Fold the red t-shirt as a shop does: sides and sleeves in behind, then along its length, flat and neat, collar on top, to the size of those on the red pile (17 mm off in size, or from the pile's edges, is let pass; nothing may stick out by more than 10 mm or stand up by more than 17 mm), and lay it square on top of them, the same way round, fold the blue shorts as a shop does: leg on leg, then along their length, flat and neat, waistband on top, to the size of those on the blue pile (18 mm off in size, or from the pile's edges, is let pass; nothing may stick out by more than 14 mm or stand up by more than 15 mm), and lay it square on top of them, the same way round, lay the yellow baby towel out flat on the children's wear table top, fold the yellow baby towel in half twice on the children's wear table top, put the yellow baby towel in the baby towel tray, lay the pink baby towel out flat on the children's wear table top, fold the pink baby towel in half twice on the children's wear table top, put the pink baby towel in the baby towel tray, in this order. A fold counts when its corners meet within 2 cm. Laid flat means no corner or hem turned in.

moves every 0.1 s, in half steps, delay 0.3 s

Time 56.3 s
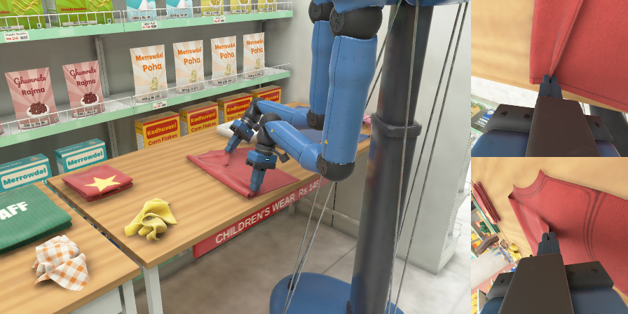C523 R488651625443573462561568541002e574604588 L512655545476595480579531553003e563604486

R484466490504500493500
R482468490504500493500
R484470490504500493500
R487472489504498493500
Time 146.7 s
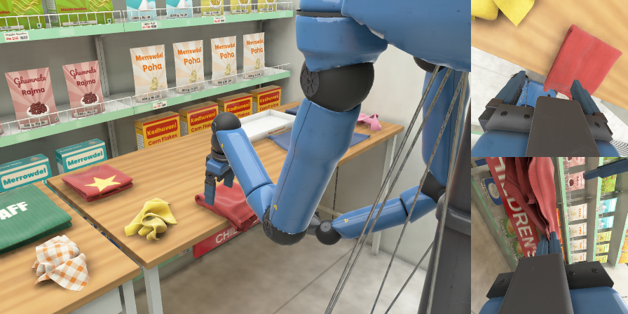C523 R518658524424500565500400500006e631619478 L483637506488597519556491582094e523616431

L496502480499528515500
L498500480499528515500
L498500480500528513500
L498502480500528513500
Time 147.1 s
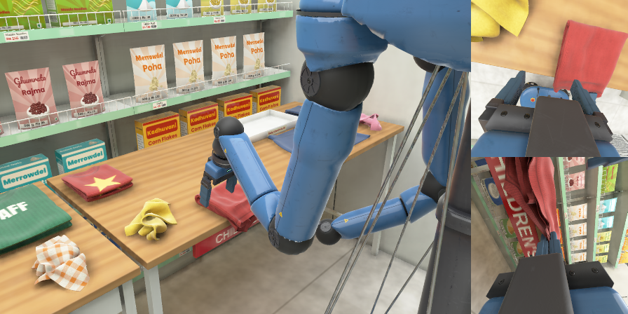C523 R518658524424500565500400500006e631619478 L482638501482596523574498567094e526618425

L498502480501528515500
L499504478501528515500
L498504480499526515500
L499502483500528513500
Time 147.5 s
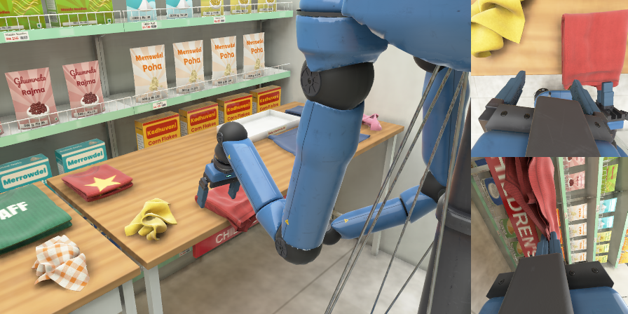C523 R518658524424500565500400500006e631619478 L481638497477593528587506550094e530619418

L501502484500528513500
L503502484501528515500
L503504484501528515500
L503504486500528513500
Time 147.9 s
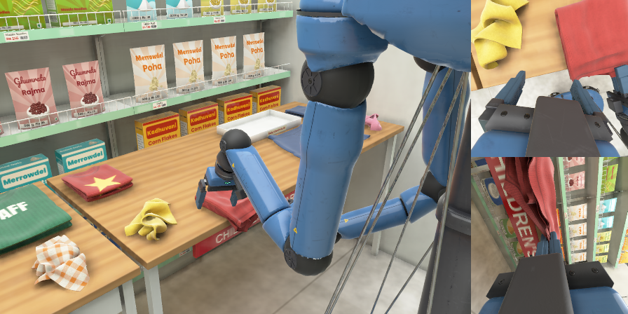C523 R518658524424500565500400500006e631619478 L481639493474591533594516530094e533620412

L504504489499528515500
L506502489501526515500
L505502491501524517500
L506504494501520522500
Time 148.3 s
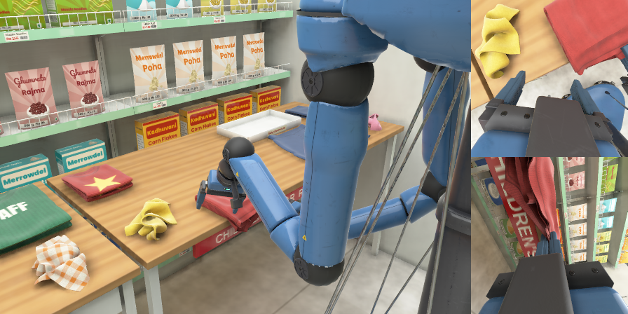C523 R518658524424500565500400500006e631619478 L482639490472588539596527508094e537620405

L508506494504516525500
L508506494506514527500
L508506496506514527500
L509508499506514527500
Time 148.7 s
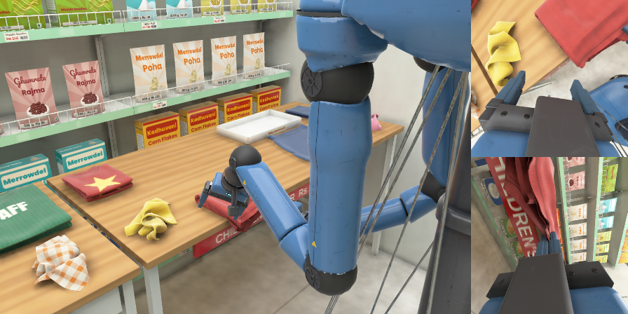C523 R518658524424500565500400500006e631619478 L484641488464581547589544493094e542620397

L511510499504512527500
L511510499504512527500
L509510499506514527500
L511512499506514527500
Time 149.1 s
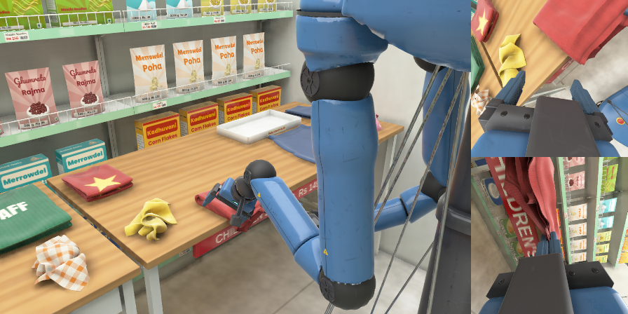C523 R518658524424500565500400500006e631619478 L485642488454572553579560487094e546618386

L513512500506514527500
L513512500504514527500
L513512500504514527500
L513512500506512527500
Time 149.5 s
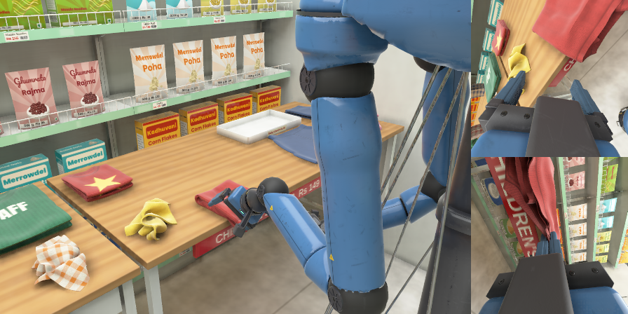C523 R518658524424500565500400500006e631619478 L488645488446559561562576482094e547615377

L515514501508510526500
L516514503509508522500
L516516501510506520500
L518516504511504523500
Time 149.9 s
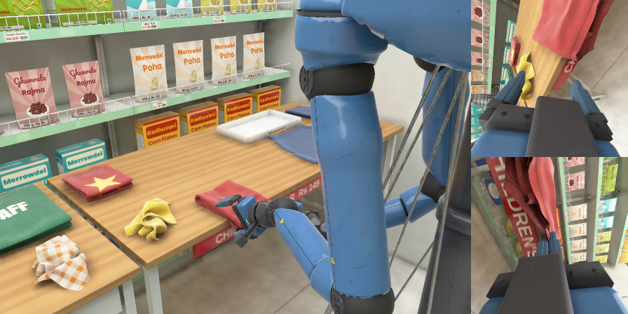C523 R518658524424500565500400500006e631619478 L491648488441544568543588480094e546613371

L521518507511504523500
L523518508512504521500
L523520508514504522500
L524522510513506523500
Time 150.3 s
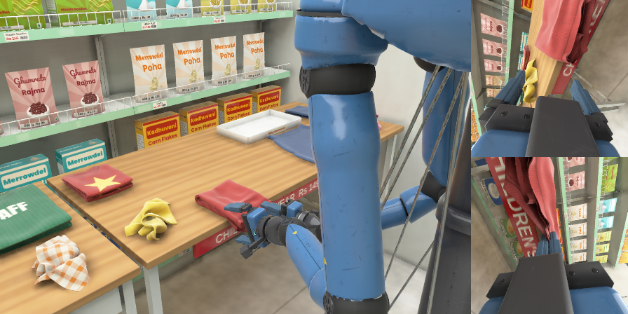C523 R518658524424500565500400500006e631619478 L495652489438528573527595486094e541613370

L526522511511506523500
L526522511512504521500
L524520510510504520500
L516512508506504513500
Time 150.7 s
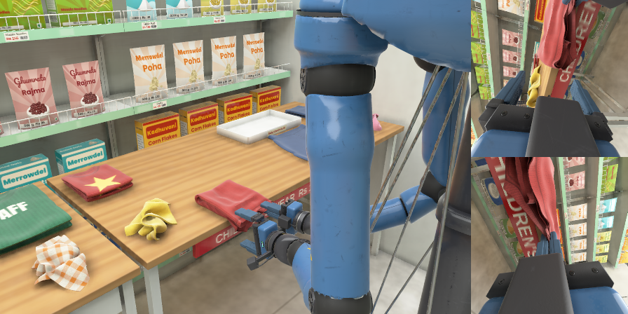C523 R518658524424500565500400500006e631619478 L501657491438508578508600496094e536615374

hold
hold
hold
L496502507
